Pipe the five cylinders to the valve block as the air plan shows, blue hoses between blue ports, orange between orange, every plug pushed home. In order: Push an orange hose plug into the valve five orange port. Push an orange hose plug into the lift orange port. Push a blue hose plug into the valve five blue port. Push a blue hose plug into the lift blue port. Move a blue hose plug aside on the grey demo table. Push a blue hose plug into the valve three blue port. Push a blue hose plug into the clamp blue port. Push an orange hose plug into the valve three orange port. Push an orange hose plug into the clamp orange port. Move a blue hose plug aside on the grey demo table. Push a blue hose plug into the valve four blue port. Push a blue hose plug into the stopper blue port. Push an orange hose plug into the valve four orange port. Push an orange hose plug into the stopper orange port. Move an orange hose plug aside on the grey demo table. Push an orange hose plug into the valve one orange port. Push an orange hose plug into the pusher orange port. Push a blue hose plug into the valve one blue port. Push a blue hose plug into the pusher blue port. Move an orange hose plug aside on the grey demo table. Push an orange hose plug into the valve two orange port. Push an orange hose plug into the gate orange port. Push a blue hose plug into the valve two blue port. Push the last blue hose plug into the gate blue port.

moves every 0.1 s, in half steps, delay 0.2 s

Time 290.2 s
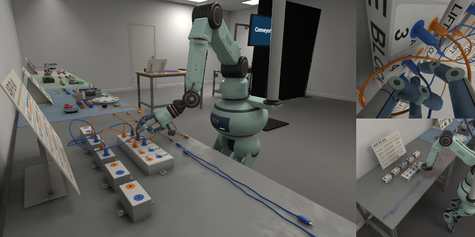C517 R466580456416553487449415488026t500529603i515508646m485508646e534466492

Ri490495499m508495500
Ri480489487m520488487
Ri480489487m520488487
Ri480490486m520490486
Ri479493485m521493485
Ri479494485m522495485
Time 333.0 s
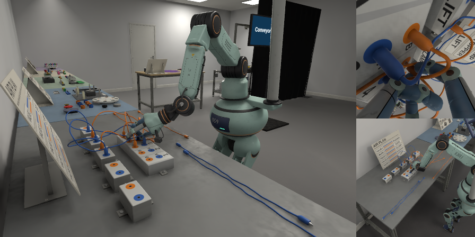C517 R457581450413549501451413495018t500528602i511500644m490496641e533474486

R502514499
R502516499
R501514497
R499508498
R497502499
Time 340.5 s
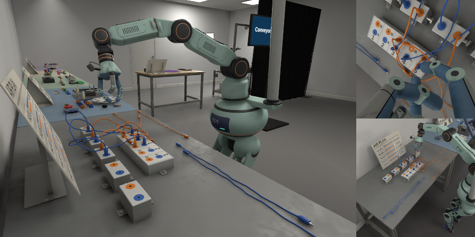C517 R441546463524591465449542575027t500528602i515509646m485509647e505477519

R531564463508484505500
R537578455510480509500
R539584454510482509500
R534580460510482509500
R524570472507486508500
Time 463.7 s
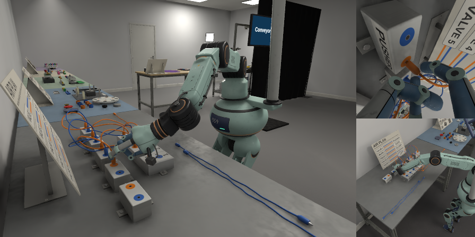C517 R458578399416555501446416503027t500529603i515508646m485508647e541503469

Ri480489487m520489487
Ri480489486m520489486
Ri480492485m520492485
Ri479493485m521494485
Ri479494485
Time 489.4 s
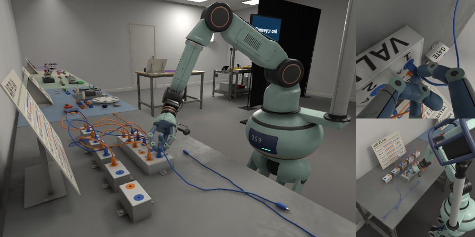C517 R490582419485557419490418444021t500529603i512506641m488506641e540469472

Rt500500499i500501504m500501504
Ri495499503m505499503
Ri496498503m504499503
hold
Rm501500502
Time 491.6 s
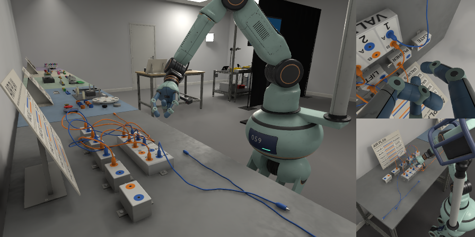C517 R492554430485557420490418443026t500529603i515509647m485509647e556450479

R577504442506516483500
R582504438512530464500
R582504440518540451500
R581506441520546444500
R576504440521550441500
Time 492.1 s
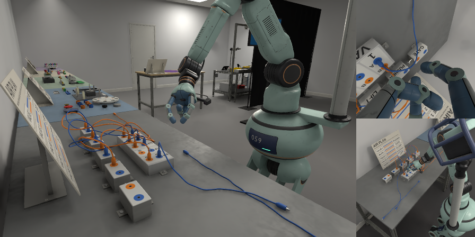C517 R508555417484565425467426442026t500529603i515509647m485509647e565444472

R574504441521550441500
R574504441519548442500
R572504442519548442500
R572506442519548442500
R574508441519548442500
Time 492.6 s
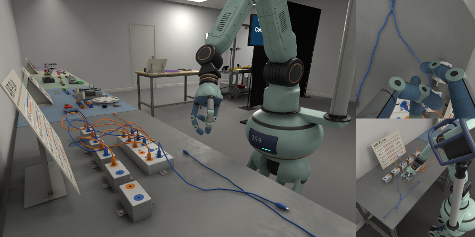C517 R530557401496583444414469460026t500529603i515509647m485509647e579437463

R574514441520550439500
R572520442520550439500
R571530444518550440500
R568538447518550440500
R559554453520550439500
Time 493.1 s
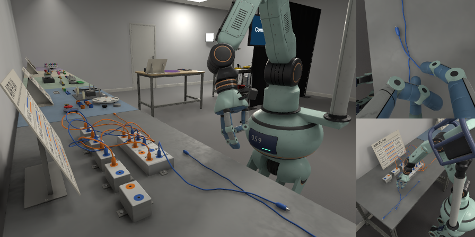C517 R550561385522588457404526503026t500529603i515509647m485509647e579441453

R548568461518548440500
R535574472516542450500
R524572483512532462500
R517562487505520479500
R514548491
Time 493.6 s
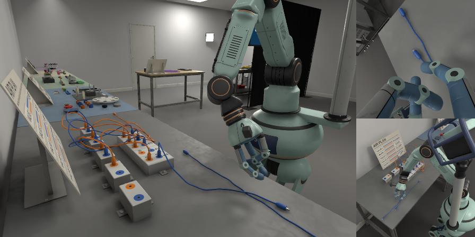C517 R564577374547577457438564546026t500529603i515509647m485509647e569455439

R509528495499502498500
hold
hold
hold
R515506488500502500500
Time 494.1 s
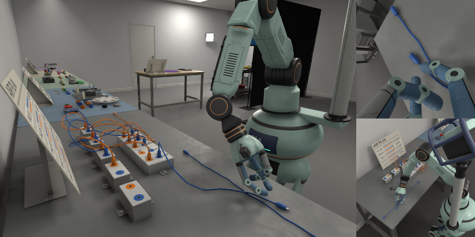C517 R567586372550574455445567550026t500529603i515509647m485509647e564464433

R530512478500506500500
R535514474500506500500
R533512475500506500500
R520518486
R507526495
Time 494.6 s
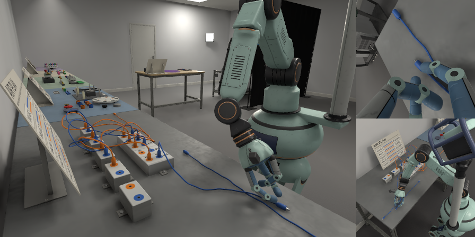C517 R573588367548574453447567552026t500529603i515509647m485509647e566464430

R500528500
R498524501
R500514500
Ri501504501m499504501
Ri502508502m499508502
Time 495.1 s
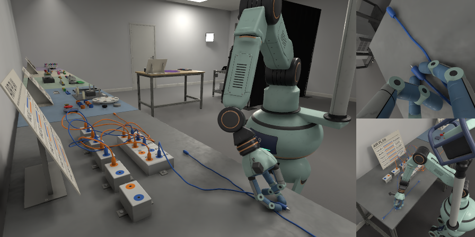C517 R574594366548574453448567552024t500529603i514505646m485505646e566468427

Ri503511503m498512503
Ri491502501m510503501
Ri479492488m521493488
Ri480493488m519493488
Ri482496488m517496489
Ri483500490m517500491
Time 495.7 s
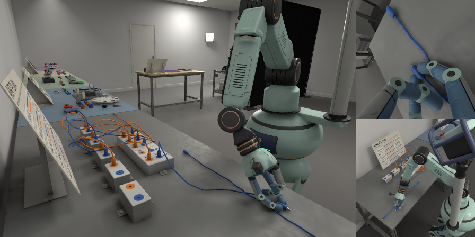C517 R574594366548574452448567552020t500529603i512504646m489504646e566469427

Ri483501492
hold
hold
hold
hold
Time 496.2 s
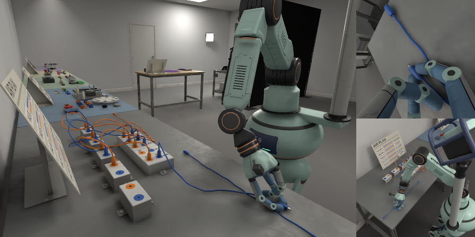C517 R574594366548574453448567552019t500529603i512502644m489502644e566469426

hold
Rt500499499i488498496m512498496
Ri480493487m520493487
Ri480493486m520493486
hold
Rt500501501i481498489m519498489
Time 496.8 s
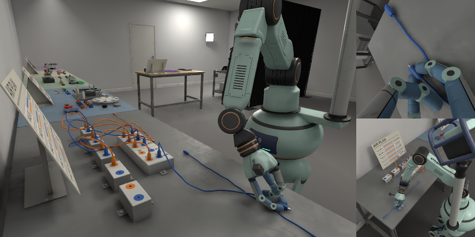C517 R574594366548574453448567552018t500528602i512501644m489501644e566469426

Ri481500490
hold
hold
hold
hold
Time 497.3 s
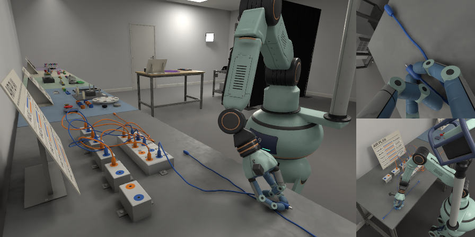C517 R574594366548574453448567552019t500529603i511498642m489498642e566469426

R500474500
R498446501501500504500
R494420502506494515500
R485406501510490526500
R463404503514486538500
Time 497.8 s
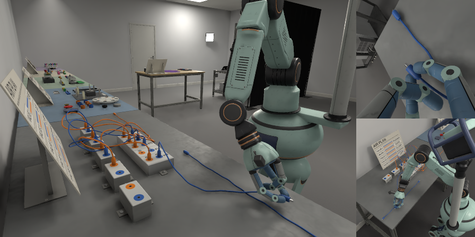C517 R574587366546576454446565553019t500529603i511498642m489498642e568465429

R440408505518484544500
R420418508519484546500
R408430510519484546500
R404440512519482546500
R402442512520482548500
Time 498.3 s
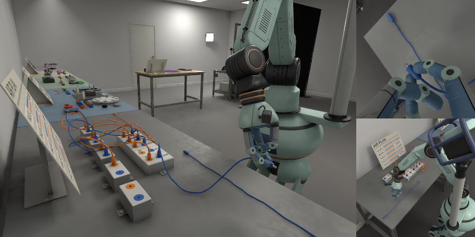C517 R559563369520594471420532551019t500529603i511498642m489498642e581446440

R402444512520484548500
R402444512520484548500
R401450515520484550500
R398458518520484550500
R396468519520484548500
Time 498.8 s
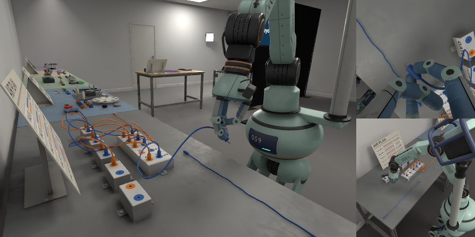C517 R531548374481598489409487539019t500529603i511498642m489498642e584443444

R392476520520482548500
R391488523520482550500
R390500525518484549500
R393520527518484549500
R398542525520484548500
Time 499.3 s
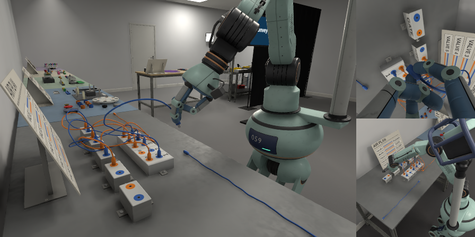C517 R501541381442581500420443519019t500529603i511498642m489498642e582445443

R417570518516486537500
R438592510509490524500
R453602505505496513500
R458598502
R454582502
